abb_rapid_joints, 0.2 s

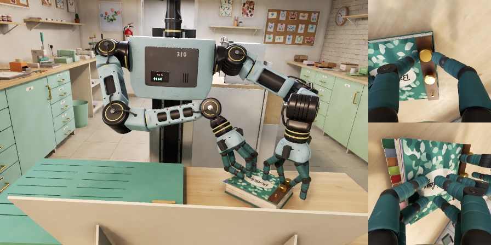R joints 44 -10 -76 87 21 -71 33, 394 248 54, 39 51 -77, 47 61 64, 7, tips 19 -9 129, 19 14 131, -19 14 131, -19 -9 129. L joints 35 62 -36 104 -111 97 70, 450 347 57, 0 0 -100, 76 65 0, 13, tips 20 9 131, 19 -20 135, -19 -56 131, -19 56 131. Torso joints 684. Base. Camera 1062 40 441, -94 2 -33, 0 100 4
T_ROB_R: MoveAbsJ [44.3,-10.0,-76.1,87.1,20.8,-70.7,33.4], vmax, fine, tool0;
T_ROB_R: g_MoveTo 7.1;
T_ROB_R: Set_thumb [18.6,-9.1,129.1];
T_ROB_R: Set_index [18.6,14.1,130.6];
T_ROB_R: Set_middle [-18.6,14.3,130.8];
T_ROB_R: Set_ring [-18.6,-9.3,128.6];
T_ROB_L: MoveAbsJ [34.9,62.2,-35.8,104.1,-111.3,97.3,69.8], vmax, fine, tool0;
T_ROB_L: g_MoveTo 13.1;
T_ROB_L: Set_thumb [19.9,9.0,131.1];
T_ROB_L: Set_index [18.6,-20.3,135.0];
T_ROB_L: Set_middle [-18.6,-56.0,130.7];
T_ROB_L: Set_ring [-18.6,56.1,131.0];
Set_torso [683.8];
Set_base [0.0,0.0,0.0];

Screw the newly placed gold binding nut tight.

T_ROB_R: MoveAbsJ [44.2,-10.0,-76.3,86.5,20.4,-70.2,33.4], vmax, fine, tool0;
T_ROB_R: g_MoveTo 12.5;
T_ROB_R: Set_thumb [18.6,-14.6,131.3];
T_ROB_R: Set_index [18.6,13.6,130.7];
T_ROB_R: Set_middle [-18.6,14.4,130.8];
T_ROB_R: Set_ring [-18.6,-13.6,130.4];
T_ROB_L: MoveAbsJ [34.8,62.4,-35.8,104.3,-111.3,97.3,70.1], vmax, fine, tool0;
T_ROB_L: g_MoveTo 0.1;
T_ROB_L: Set_thumb [19.6,2.6,127.1];
T_ROB_L: Set_index [18.6,-11.4,132.7];
T_ROB_L: Set_middle [-18.6,-56.5,130.6];
T_ROB_L: Set_ring [-18.6,56.3,130.9];
Set_base [0.1,0.2,0.0];
